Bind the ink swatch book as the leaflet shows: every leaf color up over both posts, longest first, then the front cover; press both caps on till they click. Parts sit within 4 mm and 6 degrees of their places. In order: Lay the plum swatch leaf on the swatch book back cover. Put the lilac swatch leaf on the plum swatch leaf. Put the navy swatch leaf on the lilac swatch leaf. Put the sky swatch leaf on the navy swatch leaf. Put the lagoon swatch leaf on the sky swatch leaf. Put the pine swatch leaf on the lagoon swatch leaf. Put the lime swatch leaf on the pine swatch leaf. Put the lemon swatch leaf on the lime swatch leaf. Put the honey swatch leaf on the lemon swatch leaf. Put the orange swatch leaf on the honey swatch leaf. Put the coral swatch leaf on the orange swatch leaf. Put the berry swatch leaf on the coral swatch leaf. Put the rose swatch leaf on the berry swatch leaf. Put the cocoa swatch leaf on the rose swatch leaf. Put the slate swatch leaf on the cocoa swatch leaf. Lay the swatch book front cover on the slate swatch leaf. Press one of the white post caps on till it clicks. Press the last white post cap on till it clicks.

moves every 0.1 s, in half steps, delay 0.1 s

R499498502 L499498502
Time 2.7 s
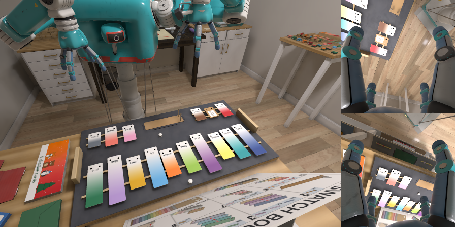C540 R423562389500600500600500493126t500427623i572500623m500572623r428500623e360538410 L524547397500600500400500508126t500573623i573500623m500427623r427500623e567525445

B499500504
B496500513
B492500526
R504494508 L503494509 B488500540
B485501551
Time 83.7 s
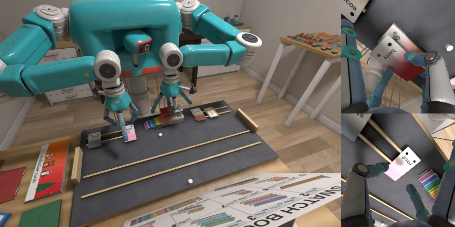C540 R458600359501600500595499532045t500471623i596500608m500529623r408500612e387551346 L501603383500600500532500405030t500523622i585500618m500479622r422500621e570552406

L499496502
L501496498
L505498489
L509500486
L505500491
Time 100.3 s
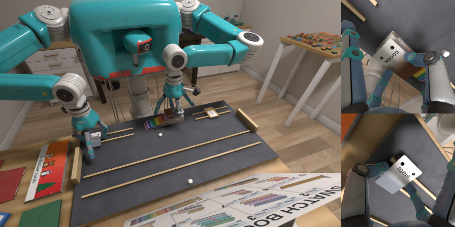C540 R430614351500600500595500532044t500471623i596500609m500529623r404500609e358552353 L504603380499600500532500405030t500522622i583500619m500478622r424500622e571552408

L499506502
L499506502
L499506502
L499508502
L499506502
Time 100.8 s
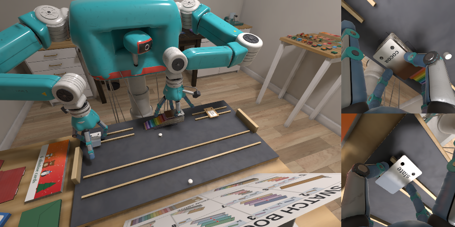C540 R430614351500600500595500532044t500471623i596500609m500529623r404500609e358552353 L504606380499600500532500405030t500522622i583500619m500478622r424500622e571553408

L499504502
hold
hold
hold
Rt500509500m500492500 L500496500501502498500t500495498i503500498m500509497r498500499
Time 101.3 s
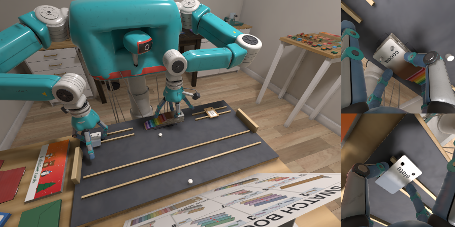C540 R430614351500600500595500532044t500471623i596500609m500529623r404500609e358552353 L504607380499600500532500405030t500522622i583500619m500478622r424500622e571554408

Rt500503499m500497499 Lt500500499i504500497m500503499r491500496
Rt500506498i498500502m500491497r501500501 L499494502500500500500t500505501i509500494m500496501r484500491
Ri497500503r503500503 Lt500507501m500493501r486500491
Rt500506498i496500504m500492497r504500503 Lr488500491
Ri495500504m500494499r504500503 Lr492500494
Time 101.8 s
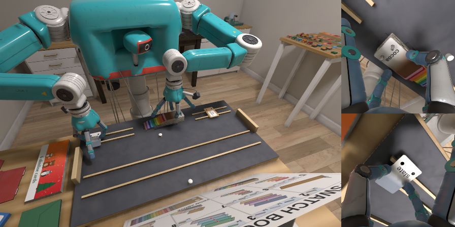C540 R430613351500600500595500532032t500477622i594500610m500523622r406500611e358552353 L504607380500600500531500405039t500527623i589500615m500474623r410500614e571554408

Rt500503499i495500504m500493498r504500503
Rt500504498i495500504m500491497r505500504 Li503500497
Rt500505498i494500504m500490496r506500504
Rt500506498r506500504 Li504500497
Rr505500503 L499492502
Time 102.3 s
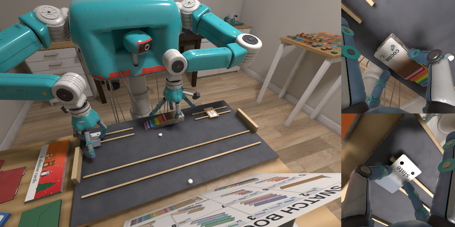C540 R430613351500600500595500532031t500478622i586500616m500522622r414500616e358552353 L504607380500600500531500405044t500529623i590500614m500471623r405500609e571554408

Ri496500503r506500503 L499486502i503500497
R497496501i495500503r505500503 L511474504500490500500i503500497
R499494502i496500502r505500503 L533458508500470500500i503500497
R500488500i500500499r505500502 L560460516500444500500i505500496
R502478501i499500500r503500501 L585478524500420500500
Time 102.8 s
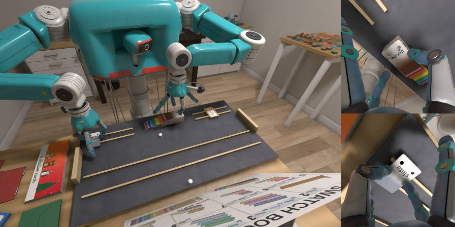C540 R430613351500600500595500532031t500478622i580500620m500522622r421500620e358552353 L509601381500600500546500411044t500529623i591500613m500471623r405500610e574551410

R517458507500508500500i497500501r502500501 L599492526500408500500
R543436515500524500500i495500502r501500501 L603496526500404500500
R575434527500544500500 L603496526500404500500
R607454539500564500500 L607496527501402498500
R626478545500576500500 L597498524501410498500
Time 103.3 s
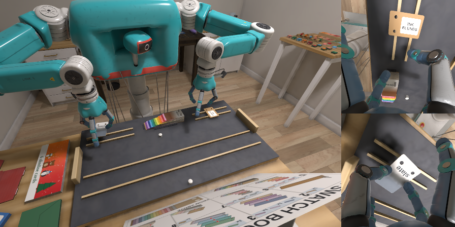C540 R442601355500600500600500509031t500478622i576500621m500522622r424500622e366549349 L536600388500600500597500477044t500529623i596500609m500471623r405500610e591549431

R631490545498580499500 L580498520500424500500
R632496547498582499500 L558496516500444500500
R633498550500580500500 L537494509500466500500
R633498550501580498500 L519496506501482498500
R634496548499580497500 L508496502
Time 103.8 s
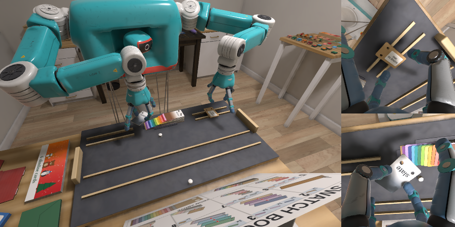C540 R477600367499600500580501440031t500478622i576500621m500522622r424500622e404555348 L553600392500600500595500530044t500529623i596500609m500471623r405500610e598544448

R624498545499574497500
R603504540499562497500
R573508529501546498500
R545508516501528498500
R525506508499516497500
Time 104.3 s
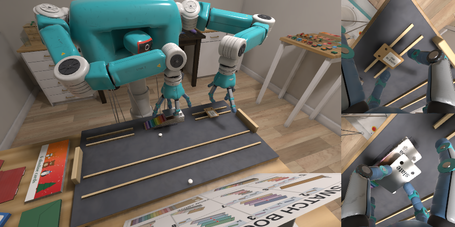C540 R504601377499600500536500407031t500478622i576500621m500522622r424500622e433556360 L553600392501600500595499532044t500529623i596500609m500471623r405500610e598544448

hold
hold
hold
hold
R499498504
R499498510
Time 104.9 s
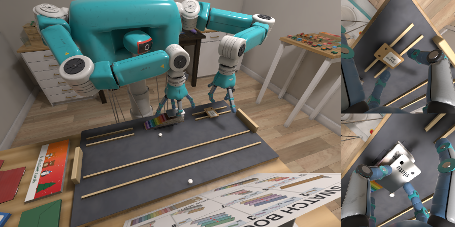C540 R506602377500600499532499405031t500478622i576500621m500522622r424500622e436556362 L553600392501600500595499531044t500529623i596500609m500471623r405500610e598544448

R497500516
R495502515
R497504510
R499504504
R499504502
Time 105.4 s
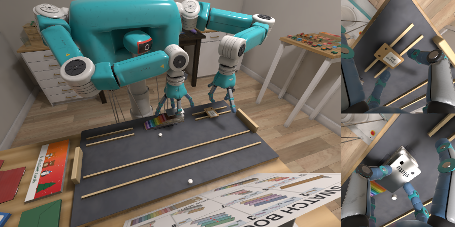C540 R506603380500600499532499405031t500478622i576500621m500522622r424500622e435558363 L553599392501600500595499531044t500529623i596500609m500471623r405500610e598544448

R499506502
R499506502
R499506502
R499506502
hold
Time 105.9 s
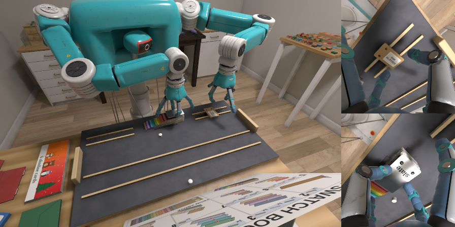C540 R506606380500600499532499405031t500478622i576500621m500522622r424500622e435559363 L553600392501600500595499531044t500529623i596500609m500471623r405500610e598544448

hold
hold
Rt500505498i501500500m500492497r497500498
Rt500500499i509500495m500498499r491500495
Rt500495501i513500493m500505501r483500489
